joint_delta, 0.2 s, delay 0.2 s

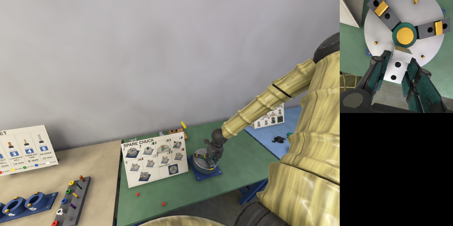R joints 152 48 -18 135 86 28 59, 429 -462 141, 0 1 -100, -15 -99 0, 33. Torso joints 785. Base. Camera 131 -36 832, 76 -33 -57, -40 -92 0

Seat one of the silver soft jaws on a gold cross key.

R485507505496477498518490 B500500500
